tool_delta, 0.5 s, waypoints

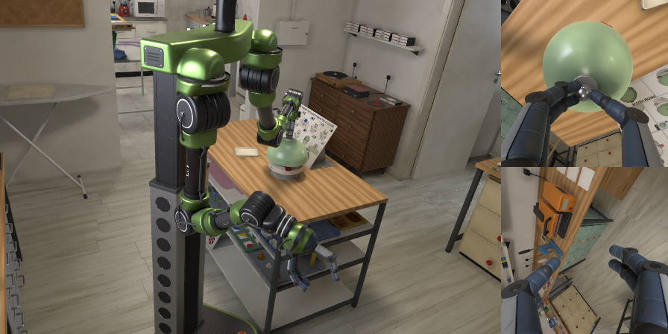R 235 708 764, 52 78 -35, -73 62 30, 72, tips 0 -45 145, 12 44 147, -12 44 147. L 289 846 2023, -1 100 -7, 21 7 98, 12, tips 0 16 143, 12 -13 145, -12 -13 146. Base. Camera 1093, 4 47 88, 100 -9 0

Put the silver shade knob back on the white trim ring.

R500500500500500500501t500500500i500500500m500500500 L501499499500495430507t500504501i500496501m500496501 B500500500
